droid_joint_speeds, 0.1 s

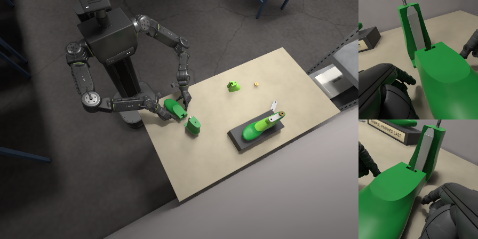R joints 83 18 -105 87 48 -39 89, 568 79 27, -7 41 -91, 98 20 2, 61, tips 13 -11 103, 12 89 104, 5 37 62, -8 34 56, -18 33 50. L joints 31 47 -37 107 42 -59 56, 557 185 24, 6 -42 -90, -99 -12 -1, 61, tips 12 11 103, 13 -89 104, 5 -36 63, -8 -34 56, -18 -33 50. Torso joints 704. Base. Camera 963 -157 1099, -28 23 -93, 57 82 3

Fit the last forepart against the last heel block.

[-0.02, -0.09, 0.02, -0.06, -0.02, -0.04, 0.03, 0.24, 0.000, 0.000, 0.000, 0.000, 0.000, 0.000, 0.000, 0.000, 0.000, 0.000, 0.000, 0.000, 0.000, 0.000, 0.000, 0.03, -0.08, -0.03, 0.02, -0.08, -0.07, 0.06, 0.25, 0.000, 0.000, 0.000, 0.000, 0.000, 0.000, 0.000, 0.000, 0.000, 0.000, 0.000, 0.000, 0.000, 0.000, 0.000, -0.001, 0.000, 0.000, 0.00]
